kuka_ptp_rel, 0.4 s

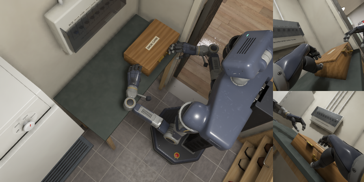R joints 53 -22 -2 114 85 -87 -88, 369 -193 942, 62 44 -65, 53 38 76, 80, tips 15 -1 125, 21 94 125, 4 94 125, -12 95 121, -27 95 107. L joints 36 6 -29 92 91 -69 -74, 470 40 963, 29 -76 -58, -38 47 -80, 21, tips 15 -29 125, 21 -64 125, 4 -65 125, -12 -65 122, -27 -68 110. Torso joints 611. Base. Camera 156 540 2120, 20 -31 -93, -79 -61 3

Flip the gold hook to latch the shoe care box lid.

R: PTP_REL {A1 1.20, A2 2.69, A3 -2.00, A4 -12.48, A5 10.39, A6 0.41, A7 -10.76}
R: GRIP(79.6)
L: PTP_REL {A1 2.55, A2 -5.45, A3 2.24, A4 7.17, A5 -2.98, A6 -3.43, A7 2.43}
